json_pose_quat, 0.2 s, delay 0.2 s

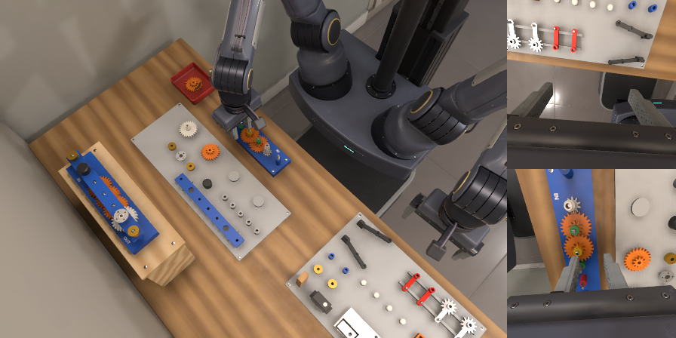R 410 -141 76, -1 0 -100, 100 -5 -1, 35. L 342 355 170, 0 0 -100, 0 -100 0, 110. Base. Camera 723 279 990, -26 -32 -91, -71 70 -4
{"right": {"position": [0.410, -0.141, 0.076], "rotation": [0.002, -0.724, -0.690, 0.002], "gripper": 0.035}, "left": {"position": [0.342, 0.355, 0.170], "rotation": [0.001, 1.000, 0.000, -0.001], "gripper": 0.110}, "base": [0.000, 0.000, 0.000]}

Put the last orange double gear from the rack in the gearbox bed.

{"right": {"position": [0.465, -0.165, 0.067], "rotation": [-0.001, -0.723, -0.690, 0.001], "gripper": 0.063}, "left": {"rotation": [0.001, 1.000, 0.000, 0.000]}}
